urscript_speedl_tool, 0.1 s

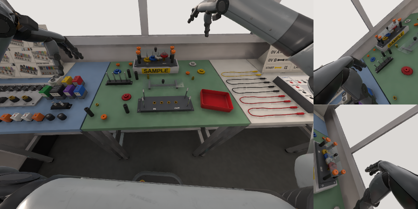R 213 166 637, 8 88 47, -59 -34 73, 96, tips 17 -13 122, 29 106 123, 6 107 125, -18 107 121. L -338 218 380, 0 100 0, -6 0 -100, 96, tips 17 13 122, 29 -106 123, 6 -107 125, -18 -107 121. Base. Camera 1251, 0 78 62, 100 0 0

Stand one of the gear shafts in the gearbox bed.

speedl(in_tool([-0.011, -0.086, -0.025, 0.58, 0.44, 0.37]), a=5) # right
rq_move(0) # right
set_thumb([0.000, 0.000, 0.000]) # right
set_index([0.000, 0.000, 0.000]) # right
set_middle([0.000, 0.000, 0.000]) # right
set_ring([0.000, 0.000, 0.000]) # right
speedl(in_tool([0.000, 0.000, 0.000, 0.00, 0.00, 0.00]), a=5) # left
rq_move(0) # left
set_thumb([0.000, 0.000, 0.000]) # left
set_index([0.000, 0.000, 0.000]) # left
set_middle([0.000, 0.000, 0.000]) # left
set_ring([0.000, 0.000, 0.000]) # left
set_base([0.000, 0.000, 0.00])
